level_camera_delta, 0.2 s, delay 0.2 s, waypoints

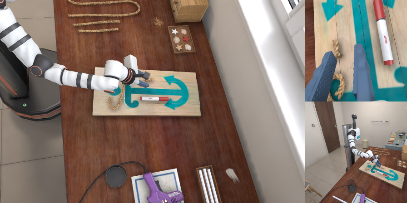R 128 985 473, 69 71 9, 13 0 -99, 35. Camera 1065, 15 92 37, 99 -16 0

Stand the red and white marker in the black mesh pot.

R482492430500505499500
